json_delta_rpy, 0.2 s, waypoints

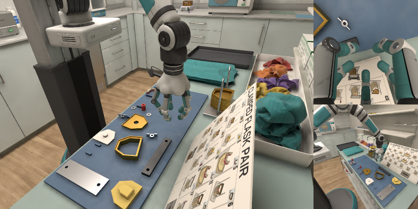R 597 -253 124, 0 0 -100, 98 19 0, 49, tips 0 -34 146, 32 -10 146, 19 26 146, -19 26 146, -30 -10 146. Base. Camera 739 -759 496, -31 78 -54, 94 35 -4

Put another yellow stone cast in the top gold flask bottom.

{"arm": {"position": {"x": -12.6, "y": -62.6, "z": -10.0}, "rotation": {"roll": -0.4, "pitch": -0.1, "yaw": 3.3}, "grip": 0.28, "thumb": {"thumb_x": 0.0, "thumb_y": 3.6, "thumb_z": -0.7}, "index": {"index_x": -4.7, "index_y": 1.3, "index_z": -1.3}, "middle": {"middle_x": -2.4, "middle_y": -3.1, "middle_z": -1.3}, "ring": {"ring_x": 2.5, "ring_y": -3.1, "ring_z": -0.8}, "little": {"little_x": 4.2, "little_y": 1.2, "little_z": -0.8}}}
